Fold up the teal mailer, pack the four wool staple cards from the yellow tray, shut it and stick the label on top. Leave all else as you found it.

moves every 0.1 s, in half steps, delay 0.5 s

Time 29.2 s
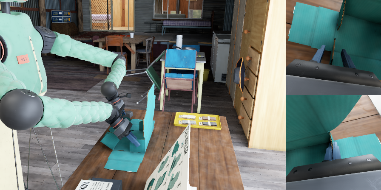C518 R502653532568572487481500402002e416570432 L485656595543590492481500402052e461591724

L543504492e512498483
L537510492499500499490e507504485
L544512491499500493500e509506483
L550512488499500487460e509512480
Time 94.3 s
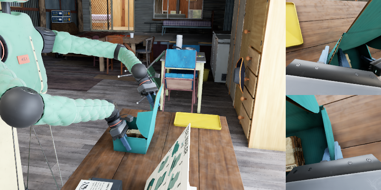C518 R491660534546589491480500402009e416568432 L521625586544578455438490422039e460573733

L526506438
L536508459
L533506474
L530504485
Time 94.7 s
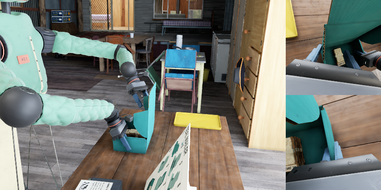C518 R491660534546589492480501402009e415568431 L510622580545577455439490422072e464575728

L527504490
L517502495
hold
hold
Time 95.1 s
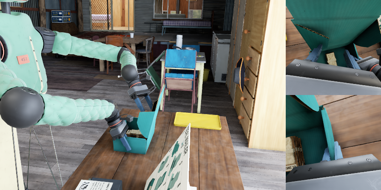C518 R491660534545589490479499402009e416568432 L515624567544578455439490422071e471578715

hold
L480492525501500499493
L460486553501500499481e475486549
L445482576e461484569
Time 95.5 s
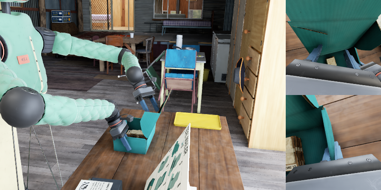C518 R491660534545589489478500402009e416568432 L520625565544578455439490422070e472579713

L442480584500500500488e454482573
L448478587504500499500e452476574
L461472577510500496500e463470559
L478468541517510495500
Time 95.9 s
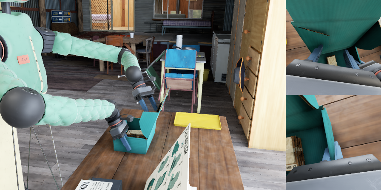C518 R491660534545589490478500402009e416568432 L516624570545578456439490422051e469577719

L496464501524522493507
L507462476527526493500
L507462470527528493512
L506460472526528492500
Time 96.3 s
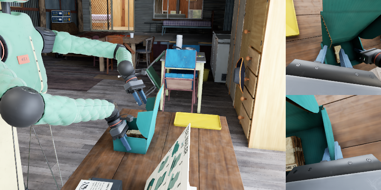C518 R491660534545589490479499402009e416568432 L506619587546578458439494421039e460572734

L507462473524526493504
L509462475526526492500
L507462473526528492504
L507462473526528492500e535462449
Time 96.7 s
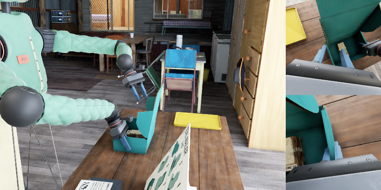C518 R491660534545589490479500402009e416568432 L506613586544582464428508431051e463566732

L507462473524528493504e532462452
L507462473524528493500e530464448
L509462472526528492504e530462448
L507462473524528490500
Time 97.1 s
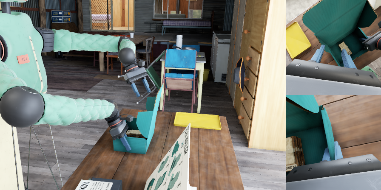C518 R491660534545589490479499402009e416568432 L508606581542586471417524450059e470559723

L509462475524526490504
L512458472526526492500
L513466470526528492504
L524482471524526493500
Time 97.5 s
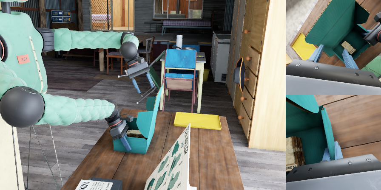C518 R491660534545589490479500402009e416568432 L511597574541588479410537477067e478548712

L537504469521524493500
L550536474514516495500
L558564482e515534463
L552568491e510538473
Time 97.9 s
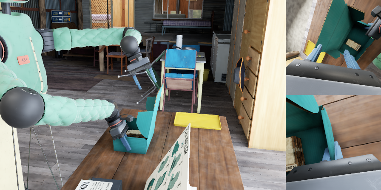C518 R491660534545589490479500402009e416568432 L514590569543589486410544503075e482540702

L544556493e507532479
L521532496
hold
L497496500
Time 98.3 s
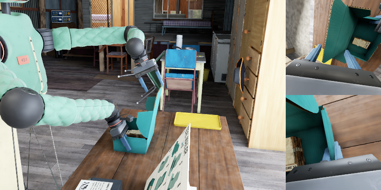C518 R491660534545589490479500402009e416568432 L524597563545589491413546518075e485541694

hold
L497500503500500500471
L497504503
L494510503499500499460
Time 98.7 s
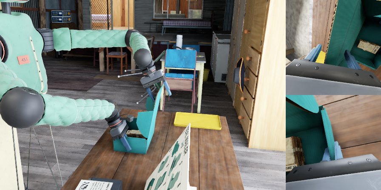C518 R491660534545589490479500402009e416568432 L530605562545589491413546518075e486545692

L489514503499500493460
L483518505499500484490
L491514503495500472492
L501518501493500465500
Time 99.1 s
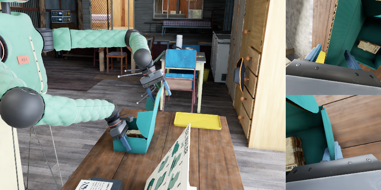C518 R491660534545589490479500402009e416568432 L530605562545589491413546518070e486545692

L513514499492500460500
L520506497491500459500
L520506497491500459500e500530492
L520508497492500457500e500532494
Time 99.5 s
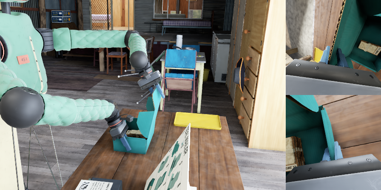C518 R491660534545589490479500402009e416568432 L528608563554583489419556517031e485547694

L520510497492500457500e500540492
L520510497492500457500e500544489
L518510499492498460500e502540487
L514508500492498466500
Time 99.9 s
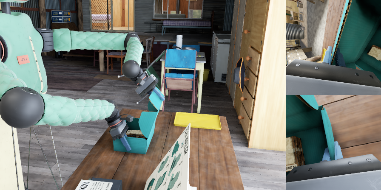C518 R491660534546588490479500402009e416568432 L531610562575564484437577513014e485552695

L507506501496500479500
L500502503500500494503
L493496504504500513500
L486488505507500527530
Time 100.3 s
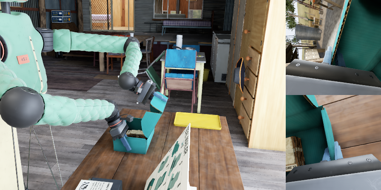C518 R491660534546588490479500402009e416568432 L535611561589542481459591509013e485557694

L484476504507498535500
R499500501500500500515 L482466504508498537523e504456501
R503492500 L462462509505500528500e501460501
R506480500501498501520 L438466513504500518515e498472510
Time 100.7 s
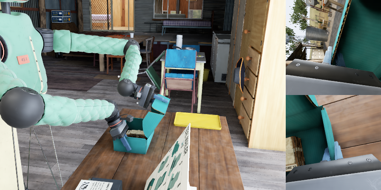C518 R491660534546588490479500402009e416568432 L536612561592534480467594507016e484561694

R499456499513498507500 L423466516503500517500e497478511
R489438500524498513500 L422458515504500518506
R483444497531498517500 L426452513505500520500
R484452498534496517500 L438442511504500521500
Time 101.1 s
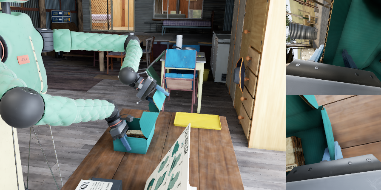C518 R491659534546588490479500402017e416568432 L531606562581555483446583511059e485552695

R486462497535494516500 L465434507505500526500
R486470500534494515500 L496432501507500527500
R487474498535494513500e461498474 L527434496507500527500
R487480498534494512500 L547446491504500524500
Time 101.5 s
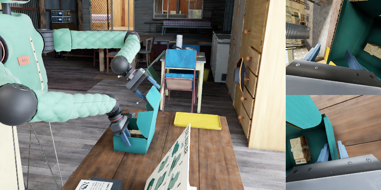C518 R490650534538592503480512403029e410563426 L515598565574566485435575514081e484546698

R487486496534492512500 L561464488504500524500
R486496497534490512500 L569486488504500524500
R486500497535490510500 L574500487505500523500e515500458
R487504496531492509500 L567518488505500523500
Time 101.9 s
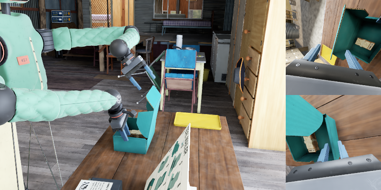C518 R487643533528592528482534408029e401561419 L514585566560579488423561517081e483537698

R487514496523494506500 L541536493504500524500
R492520497517496503500 L511558500504500527500
R494518503 L483566508505500526500
R496512504 L463568511507500527500
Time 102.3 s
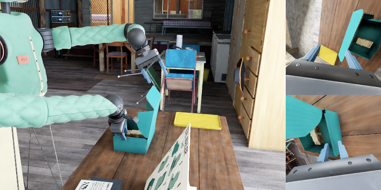C518 R485642532518584552483554418029e392565414 L528582563545589491413546519081e485535693

R499508504500498500500 L450562512505500526500e506538489
R497512503 L448560512504500524489e503534492
R499512501 L459554509503500520500
R499516501 L470550507504500516500
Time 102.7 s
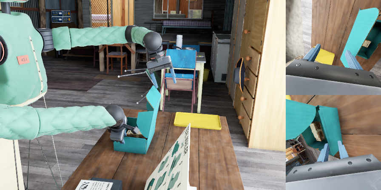C518 R484645531513577563484564425029e388570413 L533591561529595494407530520081e487538689

L487528504503500509500
L497512500
hold
hold
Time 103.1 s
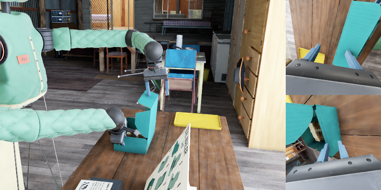C518 R484647531513576563485565425030e387571413 L524604564512599497403512521081e487545688

L501502501499498499500
hold
hold
R497514503
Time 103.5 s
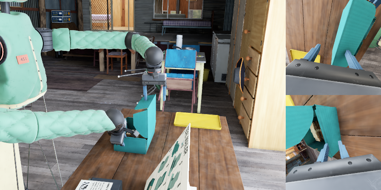C518 R484648531514575564486566426031e387573413 L521609564505600499402505521071e487549687

hold
L496502501499500499477
L484504504500500500500
L470508507500500503500
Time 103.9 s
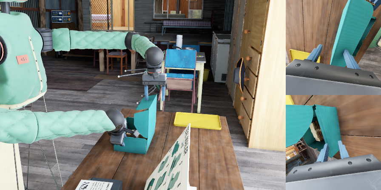C518 R484648531514575565486566426031e387573413 L521609564505600499402505521070e487549687

L452514511499500499500
L438518513497500491496
L433524515497500486500e493508521
L435530513497500486500
L439536512496500487500
L445542512497498489500
